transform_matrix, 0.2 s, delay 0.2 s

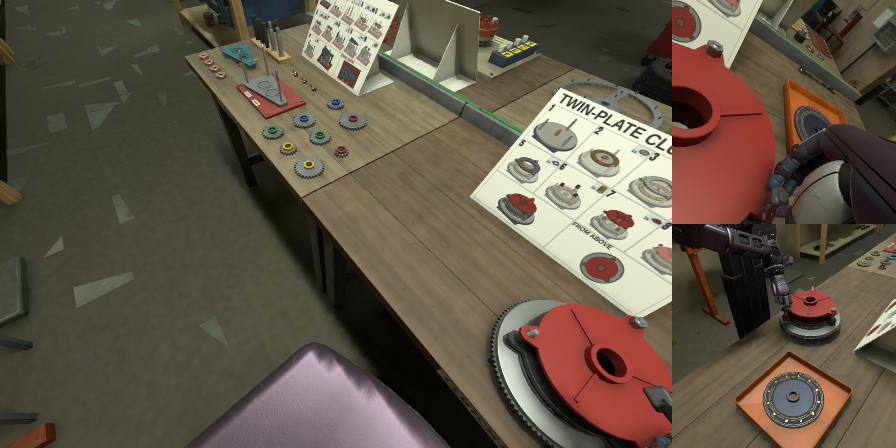R 398 -248 973, -1 1 -100, 85 -53 -1, 11, tips 13 27 104, 20 49 104, 5 52 105, -8 36 47, -18 35 43. Base. Head 50 55. Camera 97 54 1432, 37 44 -82, 77 -64 0
matrix: 0.532 0.847 -0.008 0.398 0.847 -0.532 0.006 -0.248 0.001 -0.010 -1.000 0.973; gripper: 0.011; thumb: 0.013 0.027 0.104; index: 0.020 0.049 0.104; middle: 0.005 0.052 0.105; ring: -0.008 0.036 0.047; little: -0.018 0.035 0.043
base: 0.000 0.000 0.000
head: 0.872 0.958

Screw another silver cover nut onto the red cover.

matrix: 0.530 0.848 -0.010 0.398 0.848 -0.530 0.006 -0.249 0.000 -0.012 -1.000 0.973; gripper: 0.028; thumb: 0.013 0.019 0.104; index: 0.020 0.060 0.105; middle: 0.005 0.060 0.105; ring: -0.008 0.035 0.050; little: -0.018 0.034 0.045
